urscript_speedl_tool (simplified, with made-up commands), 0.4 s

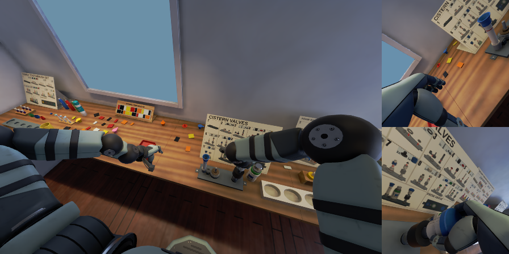R 255 576 319, 1 100 -1, 82 0 57, 29, tips 13 17 104, 18 59 105, 4 58 105, -10 53 102. L -174 560 343, 1 100 -1, -36 0 -93, 81, tips 13 10 103, 18 -89 104, 3 -89 105, -11 -90 102. Base. Head 16 44. Camera 751, 0 70 72, 100 0 0

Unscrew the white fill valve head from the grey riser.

right: speedl(in_tool([-0.002, 0.000, 0.000, -0.01, 0.00, -1.86]), a=5)
right: rq_move(211)
right: set_thumb([0.003, 0.008, -0.003])
right: set_index([-0.002, -0.004, -0.002])
right: set_middle([-0.001, -0.003, 0.000])
right: set_ring([0.000, 0.000, 0.000])
left: speedl(in_tool([0.001, 0.001, -0.001, 0.00, 0.00, 0.00]), a=5)
left: rq_move(0)
left: set_thumb([0.000, 0.000, 0.000])
left: set_index([0.000, 0.000, 0.000])
left: set_middle([0.000, 0.000, 0.000])
left: set_ring([0.000, 0.000, 0.000])
set_base([0.000, 0.000, 0.000])
set_head([0.00, 0.00])
